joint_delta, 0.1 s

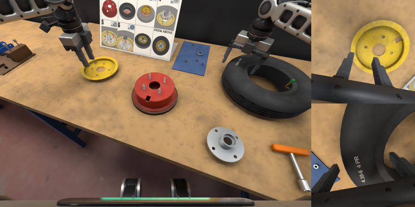R joints 83 41 -83 54 84 -90 54, 572 -354 69, 0 0 -100, -65 -76 0, 110. L joints 98 35 -107 61 -78 82 -74, 572 277 93, 0 0 -100, 99 -14 0, 40. Torso joints 354. Base. Head 0 54. Camera 113 0 417, 59 0 -81, 0 -100 0

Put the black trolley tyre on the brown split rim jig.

R490499501498497510499500 B500500500
